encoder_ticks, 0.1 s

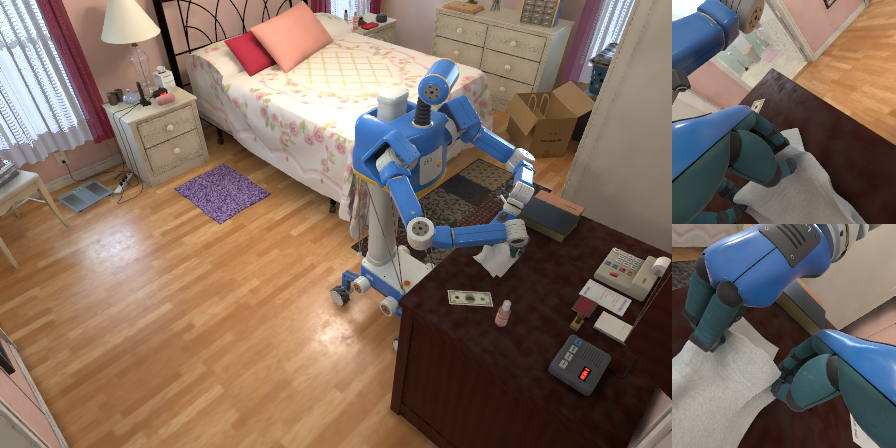R joints 57 40 -46 82 92 -72 -46, 594 -61 888, 0 0 -100, 4 100 0, 0, tips 16 42 121, 22 56 124, 4 57 124. L joints 57 34 -52 100 82 -69 -26, 489 -51 888, 0 0 -100, 4 100 0, 0, tips 15 -42 122, 21 -57 124, 4 -57 124. Torso joints 567. Base. Camera 1011 -1387 2121, -55 51 -66, 69 72 -2
2696,2504,1521,2983,3100,1225,1523,0,16,42,121,22,56,124,4,57,124,2691,2430,1455,3190,2981,1262,1752,0,15,-42,122,21,-57,124,4,-57,124,567,0,0,2048

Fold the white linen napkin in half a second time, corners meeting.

2697,2504,1521,2982,3100,1224,1522,0,17,49,119,21,51,122,4,56,123,2691,2430,1455,3189,2981,1262,1751,0,16,-49,119,21,-50,122,4,-55,123,567,0,0,2048
